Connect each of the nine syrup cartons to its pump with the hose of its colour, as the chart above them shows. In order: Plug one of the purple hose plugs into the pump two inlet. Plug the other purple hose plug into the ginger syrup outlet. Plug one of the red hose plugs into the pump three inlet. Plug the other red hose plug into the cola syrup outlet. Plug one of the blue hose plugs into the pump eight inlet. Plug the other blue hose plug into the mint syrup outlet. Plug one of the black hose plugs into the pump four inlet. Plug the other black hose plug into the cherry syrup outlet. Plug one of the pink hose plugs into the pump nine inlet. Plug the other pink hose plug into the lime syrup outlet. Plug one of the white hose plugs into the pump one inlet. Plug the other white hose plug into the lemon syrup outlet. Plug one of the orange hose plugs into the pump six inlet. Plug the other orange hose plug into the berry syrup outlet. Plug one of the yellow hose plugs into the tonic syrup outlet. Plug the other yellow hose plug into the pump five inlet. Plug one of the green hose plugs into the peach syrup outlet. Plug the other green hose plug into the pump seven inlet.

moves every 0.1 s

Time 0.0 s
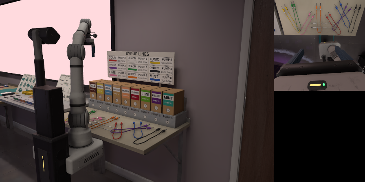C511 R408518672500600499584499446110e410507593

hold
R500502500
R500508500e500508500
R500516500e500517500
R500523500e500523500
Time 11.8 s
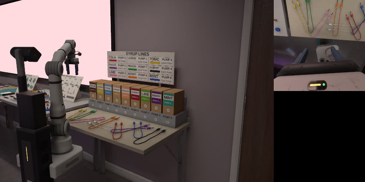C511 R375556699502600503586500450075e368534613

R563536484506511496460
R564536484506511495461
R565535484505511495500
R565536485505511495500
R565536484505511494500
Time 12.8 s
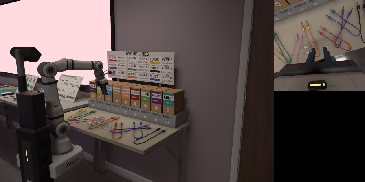C511 R440593683521596517561501421027e359534611

R565536483504511493500
R566537483503511493500
R566537483503511493500
R565537484503511493500
R564538484503511493500
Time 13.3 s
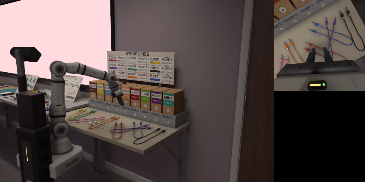C511 R473612674534592518545500411027e374534622

R564538484503511493500
R564539484502511493500
R563540485502511493500
R558540487502510494500
R551538490501508495500
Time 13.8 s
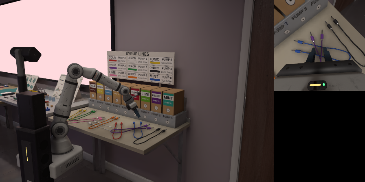C511 R504632666546588514528500404027e399539630

R536530495500505496500
R522521499
R509510501
hold
hold
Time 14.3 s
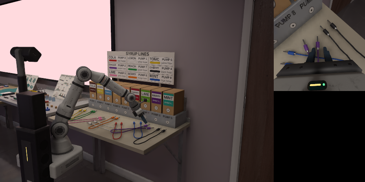C511 R515641665549586512524500403027e410544633

hold
R498503503501501499500
R496506507501502498500
R501514507501503498500
R509522506
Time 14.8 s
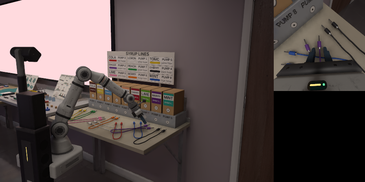C511 R514644667552585511521500402027e411544634

R515527504
R515525503500501500500
R512518502
R508511501
R503505500
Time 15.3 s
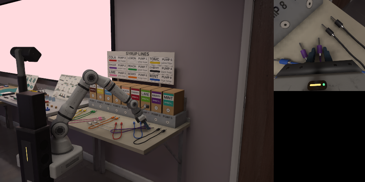C511 R520655668552585511520500402027e420550637

hold
hold
R500500500500500500473
hold
hold
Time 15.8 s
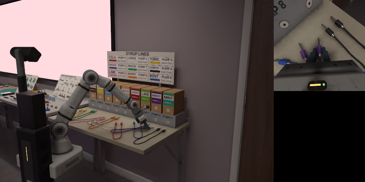C511 R521655668552585511520500402017e420550637

hold
hold
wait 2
R498491500
R495479500500499499500
R490458499501498497500
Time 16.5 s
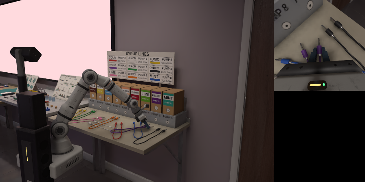C511 R520652668552585511520500402016e418548636

R485440499501498496500
R479427499501497494500
R474423501502496492500
R471422501502496492500
R470422502502496492500
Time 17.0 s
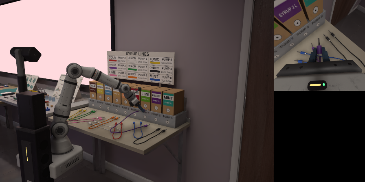C511 R509616668561578517526500403016e392537628

R471422503502496493500
R473421503503496493500
R479419503503496492500
R486418503503496492500
R495417504503496492500
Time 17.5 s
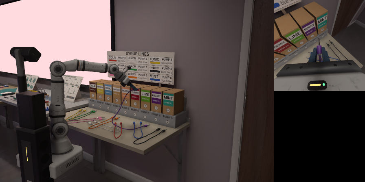C511 R497575670570568524533500405016e370533620

R504416505503496492500
R510417505503496491500
R512417506503496491500
R512417506503496492500
R512418506504496492500
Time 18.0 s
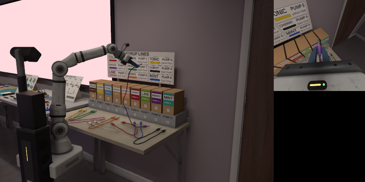C511 R500532673576556533539500408016e376534622

R511425506504496493500
R508431506503496494500
R500440515502496495500
R484450531502495496500
R466468546502495497500
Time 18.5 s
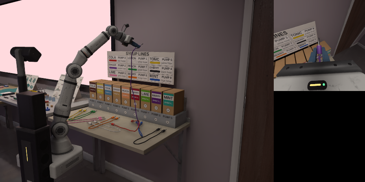C511 R501498680578547541546500411016e396538631

R452493554501495499500
R446517555500495501500
R445534552498495503500
R448545548497495504500
R451554543497495505500
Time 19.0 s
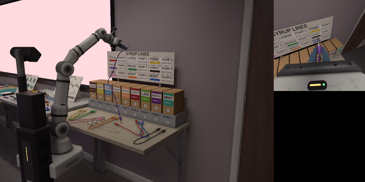C511 R475507707574549546553500415016e378534628

R453559539497495506500
R455562537496495507500
R456563537495495507500
R456563537495495507500
R455562536496495507500
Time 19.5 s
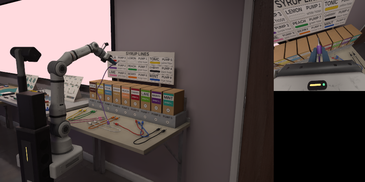C511 R452538726565559548560500420016e370533622

R454562534496495507500
R452562532496495506500
R451562530496496505500
R450561529496496505500
R449561528496496505500
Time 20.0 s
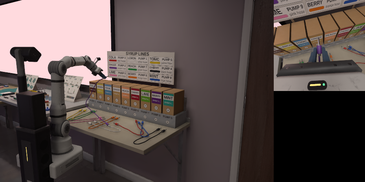C511 R427570742556568548566500424016e370534625

R449561527496495505500
R449561527496495504500
R449561527496495504500
R448561527496495504500
R452562528496495505500
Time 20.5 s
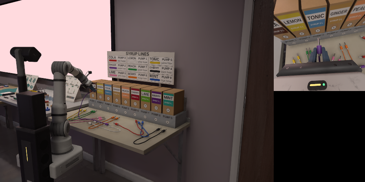C511 R401601756547574547571499430016e369535639

R457565530496495505500
R471567535495495505500
R491567540494495505500
R512562544495495505500
R526553545496496505500
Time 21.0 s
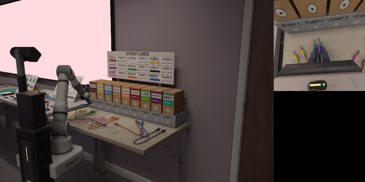C511 R390635775537582543577499436016e368545666

R529539540498497503500
R524524530
R515511517500499500500
R508502507
hold
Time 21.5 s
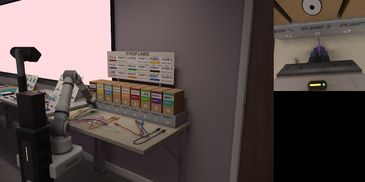C511 R400647788533585542579500438016e373555681

R501499500
hold
hold
hold
R500500501
R501500503
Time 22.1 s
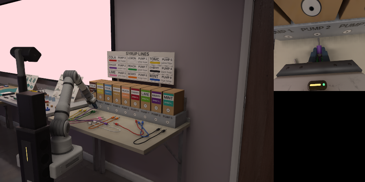C511 R400647788533584542579500438016e374555681

R502500505
R502500506
R502501505
R503500505
R504499505
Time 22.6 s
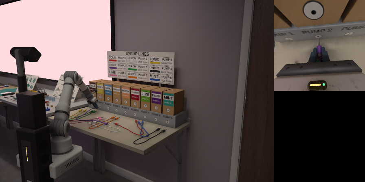C511 R401647791533584542579500438016e374557683

R504499505501500500500
R503500504
R504500504
R504499505
R504499505
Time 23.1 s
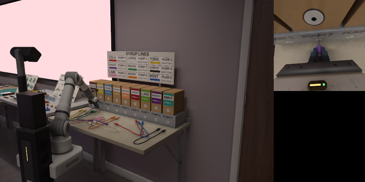C511 R403648793533584543579500439016e375558685

R504499504
R505499505
R506499506
R506499507
R505499506
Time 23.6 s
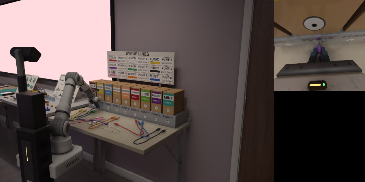C511 R404647795532585542579500439016e376560686

R506499507500500499500
R507500508
R508500509501500500500
R507500508501500500500
hold
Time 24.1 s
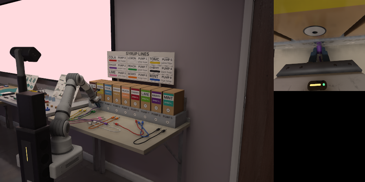C511 R406647797532585541579500439016e377562688

hold
R503500503
R502500501
R500500499
hold
hold
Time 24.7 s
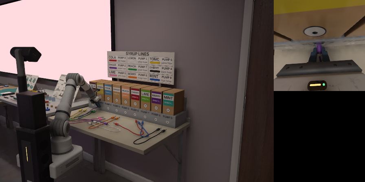C511 R406647797532585542579500439016e377561688

R500500499500500500510
hold
hold
hold
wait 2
R498493497
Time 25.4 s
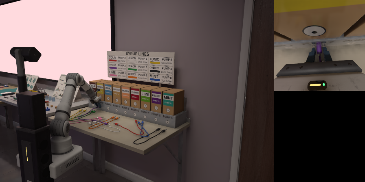C511 R406648797532585542579500439026e377561688

R496484492499500501500
R496472479499501501500
R498465466500503501500
R503466451500511500500
R510473440499520500500
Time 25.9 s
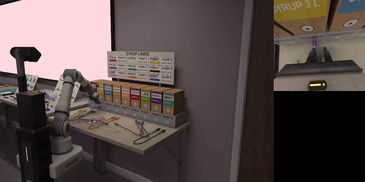C511 R405634784534585540575501434026e375551675

R515483434499528500500
R518488432499532500500
R519494433499534500500
R520497435499535500500
R520500436499535500500
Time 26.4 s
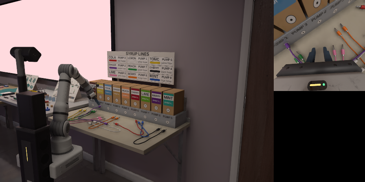C511 R414629750549586516530500405026e373541657

R519502437499535501500
R518505438499535501500
R518507440499536500500
R518510441498536500500
R518513442498535500500
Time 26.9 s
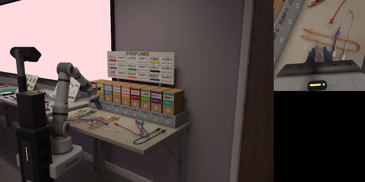C511 R423631719549586484469500405026e375538648

R518519446499531500500
R517524453500526500500
R514523467499517500500
R510517482499508500500
R505509494
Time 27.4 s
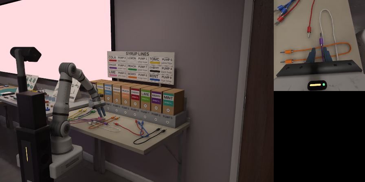C511 R430641699539586466436499423026e379538647

R501503498
hold
hold
R500500495
R501501490500500499500
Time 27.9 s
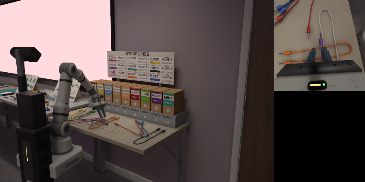C511 R430642698539586466436499423026e379538647

R505510487
R510520487
R513526488
R512525489
R509520492501500499500
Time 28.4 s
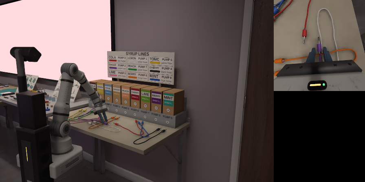C511 R435651691540585466436499423026e382539649

R506513495
R502505498500500500500
hold
hold
R500500500500500500473
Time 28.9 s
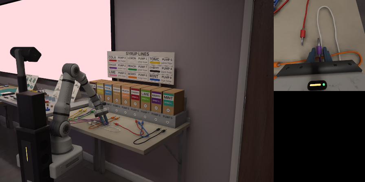C511 R436655690540585466436500423026e384540650

hold
hold
hold
hold
hold
hold
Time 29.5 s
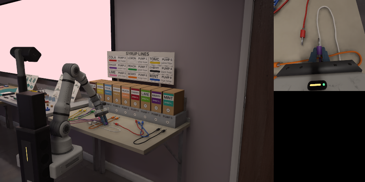C511 R436655690540585466436500423016e384540651

R499492500
R498481502
R498463506500498500500
R498449512500495500500
R499441520500485500500
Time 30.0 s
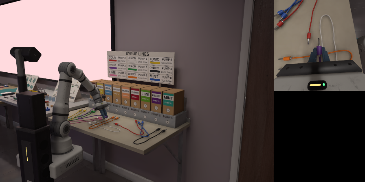C511 R436638694542585469440500420016e380537644

R499443528500475499500
R500453532500468499500
R501465534500465499500
R501476534500464500500
R499483535500464500500
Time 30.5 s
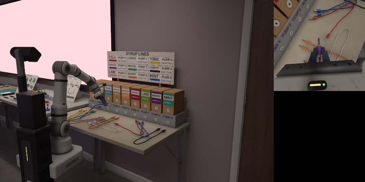C511 R436619710552585497495500400016e374534633

R499488536500464499500
R499492537501464499500
R499497539501464500500
R500501541500464500500
R503507548500464500500
